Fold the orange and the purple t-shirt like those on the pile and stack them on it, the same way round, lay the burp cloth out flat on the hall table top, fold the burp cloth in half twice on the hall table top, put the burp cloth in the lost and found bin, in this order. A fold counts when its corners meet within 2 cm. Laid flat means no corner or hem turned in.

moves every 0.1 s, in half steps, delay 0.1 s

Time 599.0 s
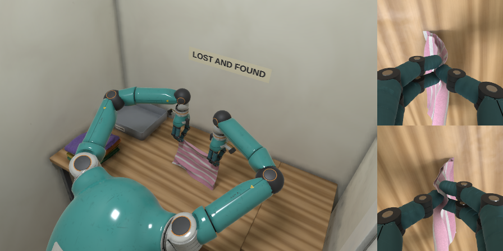C540 R534736469501600501427502432000t500496642i512507644m488507644e568690403 L497736508501600501573499569000t500504642i512494644m488493644e422689513

R483470467503528495500 L519472498503528495500
R484474463503528495500 L527472500503528495500
R484478465503528495500 L533476500506528493500
R483480467503530495500 L535482500506530493500
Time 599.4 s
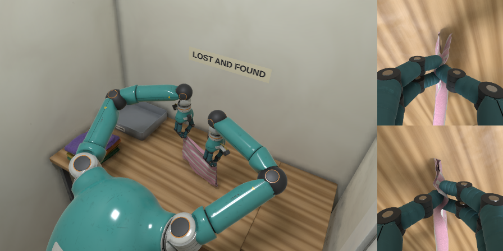C540 R531730461506600504414507449000t500496642i512507644m488507644e568685398 L503730508506600503585494552000t500503642i512494644m488493645e426687511

R481484469503530495500 L533486498503530495500
R482490471501530494500 L532490497504528493500e518494492
R483496475501530494500 L534496494502530492500
R483500477502528492500e490480498 L537500492502530492500
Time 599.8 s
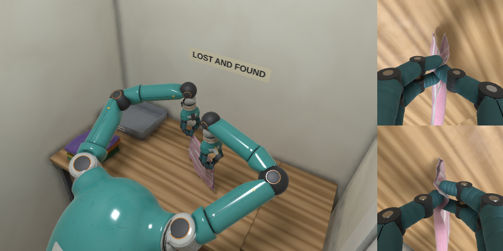C540 R527728455512599504405512470000t500496642i512507644m488506644e567681396 L510727507511599503594488531000t500503642i512494644m488493645e430687509

R482502479500528492500e487478501 L539500491502530492500
R482502479499530494500 L537498490500528492500
R484500482499530494500 L540498489500528492500t500479486
R486498482500528492500 L542498488502528490500
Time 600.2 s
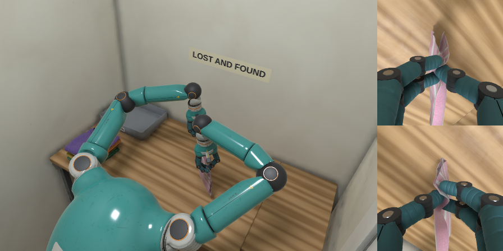C540 R523728451517598501402517489000t500496642i512507644m488506644e565678396 L517727505517599501598483512000t500503642i512495644m488493645e434688508

R488498483502528492500 L543500484502530490500
R488498483502530492500 L541502483502530492500
R489500487499530494500 L541502483500528492500
R488500491498528493500 L541502483498528491500
